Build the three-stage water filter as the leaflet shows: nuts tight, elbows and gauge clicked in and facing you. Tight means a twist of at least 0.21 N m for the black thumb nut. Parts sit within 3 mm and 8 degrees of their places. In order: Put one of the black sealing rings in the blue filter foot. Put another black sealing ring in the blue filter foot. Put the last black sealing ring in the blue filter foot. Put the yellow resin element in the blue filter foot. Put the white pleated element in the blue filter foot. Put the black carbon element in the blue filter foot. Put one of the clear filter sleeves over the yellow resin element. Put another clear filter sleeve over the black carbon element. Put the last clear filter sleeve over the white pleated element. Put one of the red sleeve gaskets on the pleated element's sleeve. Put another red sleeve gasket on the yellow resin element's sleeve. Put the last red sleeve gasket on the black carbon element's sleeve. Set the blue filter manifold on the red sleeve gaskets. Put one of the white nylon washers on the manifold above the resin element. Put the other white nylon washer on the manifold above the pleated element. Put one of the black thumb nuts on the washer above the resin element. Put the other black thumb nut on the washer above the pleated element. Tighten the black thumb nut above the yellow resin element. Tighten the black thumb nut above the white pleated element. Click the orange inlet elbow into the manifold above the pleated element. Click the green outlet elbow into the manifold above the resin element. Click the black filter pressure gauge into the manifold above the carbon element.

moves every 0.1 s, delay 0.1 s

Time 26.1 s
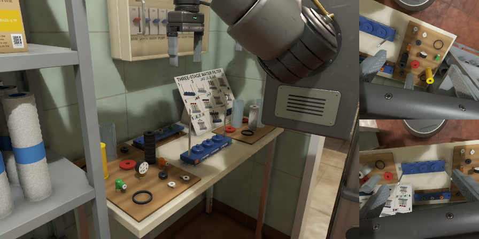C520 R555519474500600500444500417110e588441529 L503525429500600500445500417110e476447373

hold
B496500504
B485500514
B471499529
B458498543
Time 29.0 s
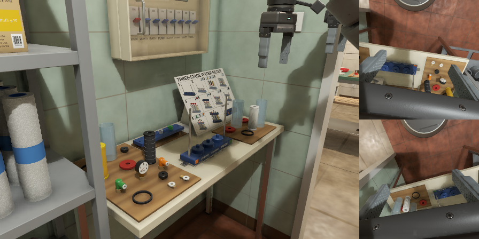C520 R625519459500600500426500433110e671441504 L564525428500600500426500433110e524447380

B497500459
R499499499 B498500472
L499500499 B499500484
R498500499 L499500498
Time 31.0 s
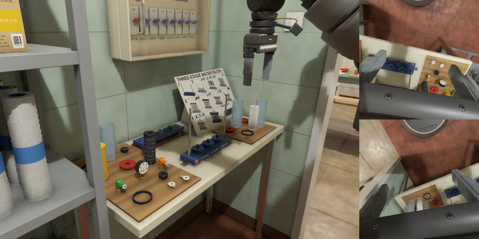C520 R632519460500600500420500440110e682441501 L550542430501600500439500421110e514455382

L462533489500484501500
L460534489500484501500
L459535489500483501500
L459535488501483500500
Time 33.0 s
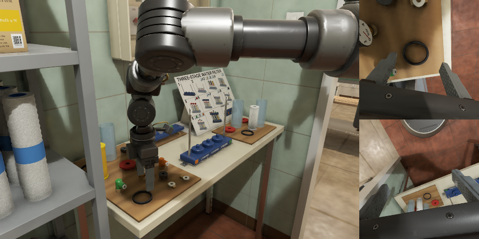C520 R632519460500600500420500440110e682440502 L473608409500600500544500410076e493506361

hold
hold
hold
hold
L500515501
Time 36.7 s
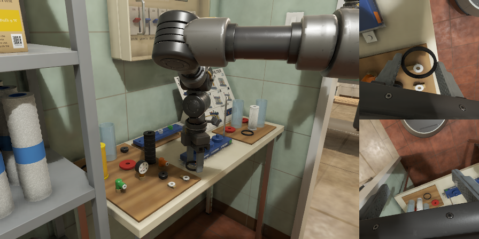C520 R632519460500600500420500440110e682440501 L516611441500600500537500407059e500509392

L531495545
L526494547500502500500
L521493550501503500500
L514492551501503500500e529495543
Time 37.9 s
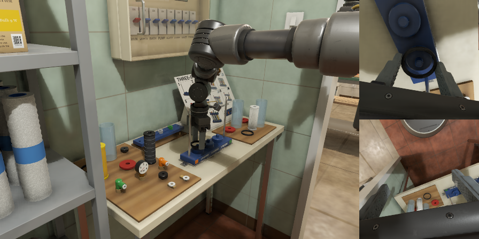C520 R632519460500600500420500440110e682440501 L518612478500600500529500404059e520513423

L501500500
hold
hold
L499502499
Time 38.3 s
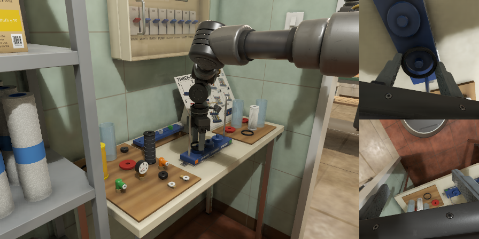C520 R632519460500600500420500440110e682440501 L518612478500600501529501404059e519513423

L500505500
L500508500499500499500
L500509500
L500510500500500500500
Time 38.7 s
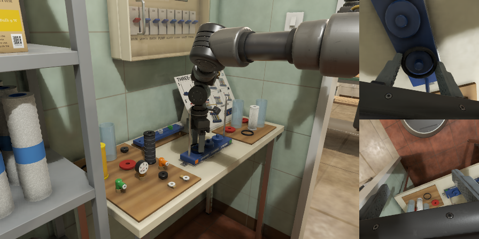C520 R632519460500600500420500440110e682440501 L518614478501600500529499404059e520515424

L500510500
L500507500
hold
hold
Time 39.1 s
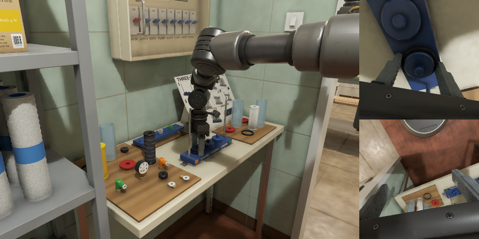C520 R632519460500600500420500440110e682440501 L518617478500600500529500404059e521517424

L501500500500500500515
L501500500500500500513
hold
L500500500
L500498500
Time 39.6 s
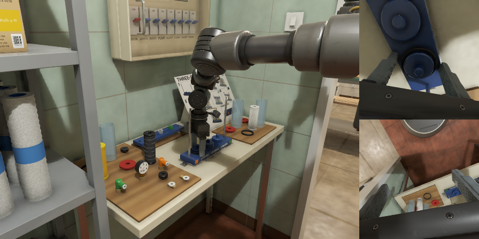C520 R632519460500600500420500440110e682440501 L518617478500600500529500404072e521517424

L500490500
L500480501
L503470506
L507464510
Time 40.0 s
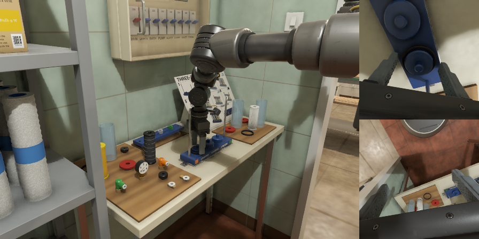C520 R632519460500600500420500440110e682440501 L518612478500600500529500404072e520512424

L510458510
L512456502
L511457488
L508459475
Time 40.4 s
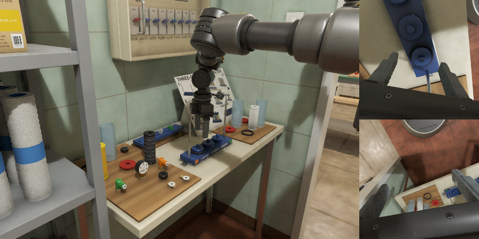C520 R632519460500600500420500440110e682440501 L522595481500600500529500404072e519500422

L505461466
L504462464e482468467
L503462464e487462467
L503462464e490462467
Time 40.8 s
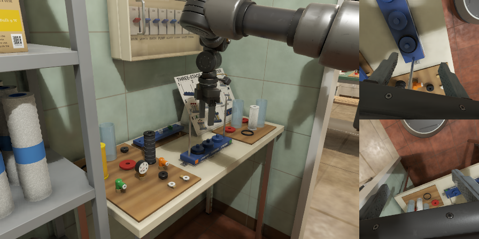C520 R632519460500600500420500440110e682441501 L524579467500600501529501404072e511487409

L502462465e491467467
L501465468e496467470
L500474476e499473477
L500482484
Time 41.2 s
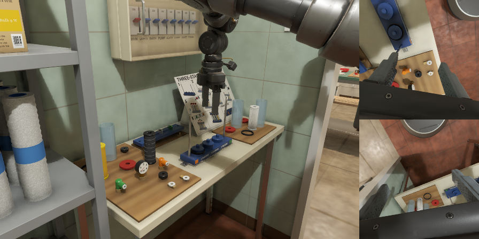C520 R632519460500600500420500440110e682441501 L525564454500600501529501404072e509474397

L500491492
hold
hold
hold
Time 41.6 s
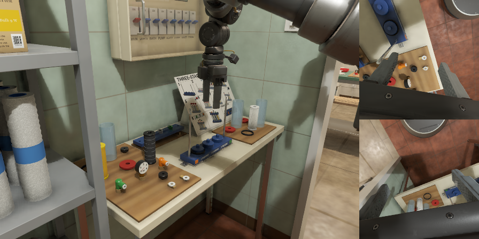C520 R632519460500600500420500440110e682440501 L525561451500600500529500404072e509472395

hold
B503500496
B511500483
B523499465
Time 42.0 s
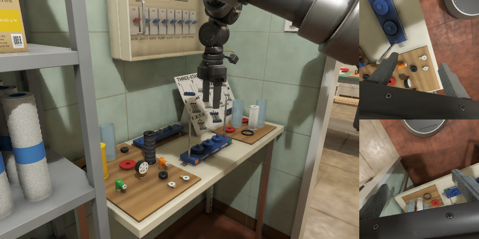C520 R633519460500600500419500441110e683440502 L525561452500600500528500404072e508472399

L500501505 B535498449
R500502507 B542498439
B546497435
L501500501 B545497434
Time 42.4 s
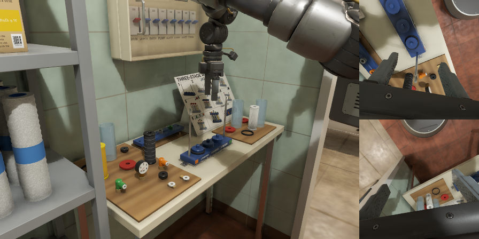C520 R636519476500600500411500454110e694441509 L529561484500600500513500401072e504472437

B540498441
B532499454
L500499497 B521499470
hold
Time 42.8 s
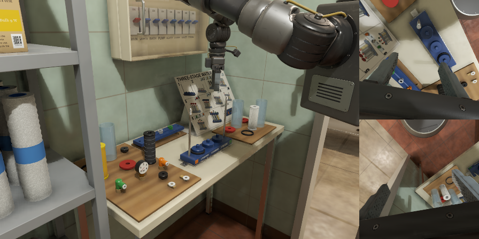C520 R643519490500600500405500468110e704441513 L538561515500600500497500400072e506472468

R498499496 L498499496
hold
hold
hold
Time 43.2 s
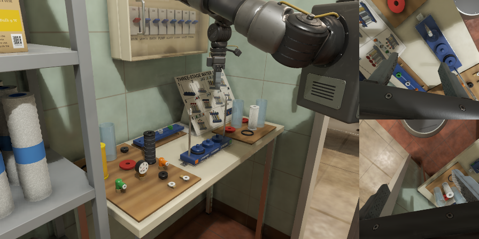C520 R643519490500600500405500469110e704440513 L539561516500600500496500400072e506472469

hold
R501500502
hold
hold
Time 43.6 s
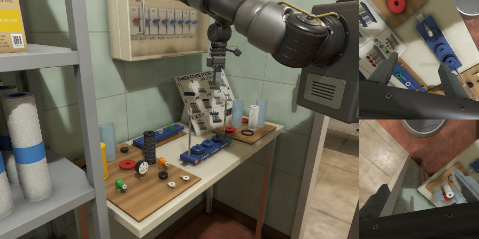C520 R643519491500600500405500469110e704440513 L539561517500600500496500400072e506472469

hold
L502502501500499500500
L510509502500495500500
L521517502500490500504
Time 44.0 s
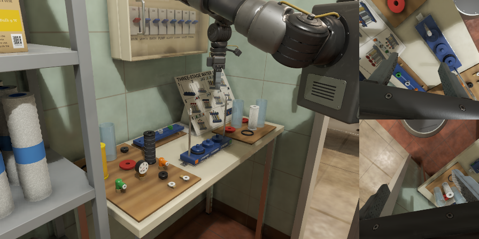C520 R643519490500600500405500469110e704440513 L539562517500600500497500400072e506473470

L531527504500485500500
L537533507500482500500
L538538510500481500500
L536539514500480500500
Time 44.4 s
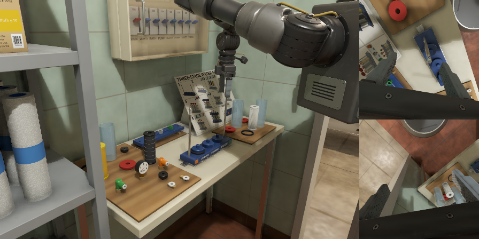C520 R643519490500600500405500469110e704440513 L552573519500600500519500402076e513482481

L533540517500480500500
L531540519501480500500
L530540519501480500500
L532540519501480500500
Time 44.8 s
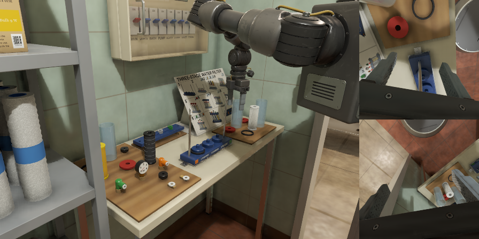C520 R643519490500600500405500469110e704440513 L566590526500600500546500411076e525496492

L533539519501481500500
L533536517501482500500
L527528513500485500500
L519519508500489500500
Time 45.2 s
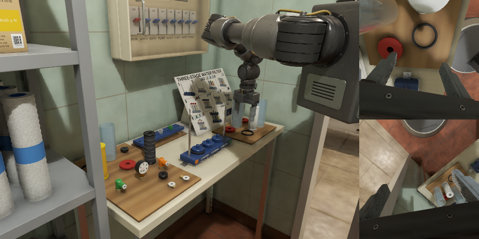C520 R644519491500600500405500469110e704440513 L579605533500600500568500426076e539509498

L510510504501494500500
hold
hold
hold
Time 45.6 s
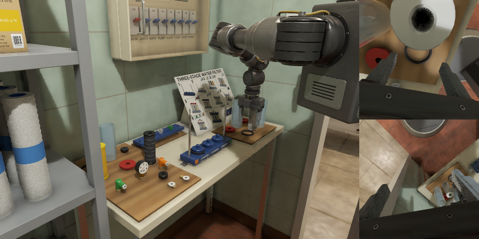C520 R643519490500600500405500469110e704440513 L583609534500600500573500432076e542511499

hold
L500515501
L499529502
L499533501
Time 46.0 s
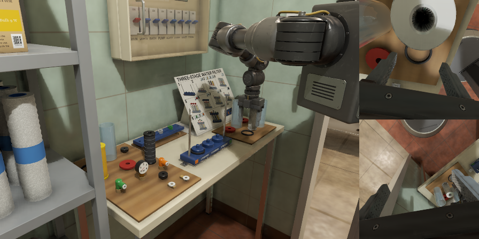C520 R644519490500600500405500469110e704440513 L583613534500600500573500432076e543515499

L499526501
L500515500
hold
hold
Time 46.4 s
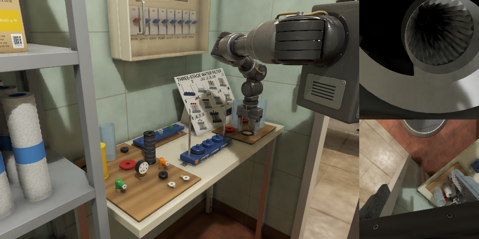C520 R643519491500600500405500469110e704440513 L582621535500600500573500432076e544520499

L500500500500500500476
L500500500
hold
hold
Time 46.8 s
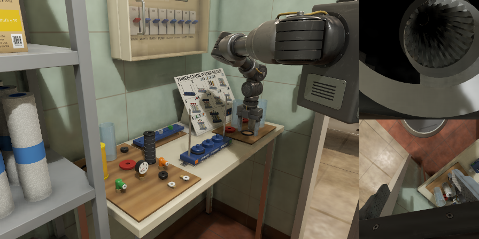C520 R643519490500600500405500469110e704440513 L582621535500600500573500432065e544520499

hold
hold
hold
L500500500500500500504
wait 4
L500489499
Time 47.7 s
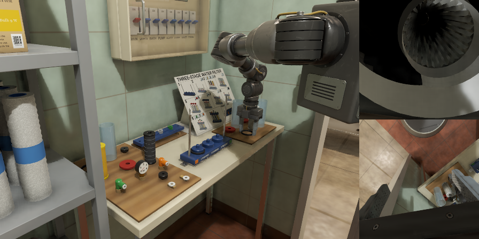C520 R643519490500600500405500469110e704440513 L582621535500600500573500432059e544520499

L499478497500499500500e494480500
L498469487500496500500e485474497
L497466474500494500500e477475494
L494465464500492500500
